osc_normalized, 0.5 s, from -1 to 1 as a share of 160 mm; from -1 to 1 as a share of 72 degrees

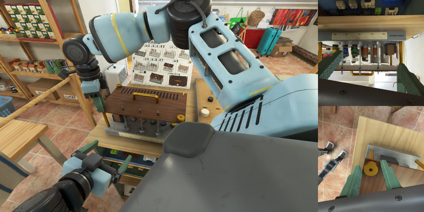R 570 -266 1005, -1 1 -100, 76 -64 -2, 39. L 411 -170 955, 33 -83 -45, 94 26 20, 110. Base. Head -55 40. Camera 157 -70 1335, 44 -63 -64, -82 -57 0

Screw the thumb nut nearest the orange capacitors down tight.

[0.000, 0.000, 0.000, 0.003, 0.001, 0.363, 0.29, 0.000, 0.000, 0.000, 0.000, 0.000, 0.000, -1.00, 0.000, 0.000, 0.000, 0.000, 0.000]
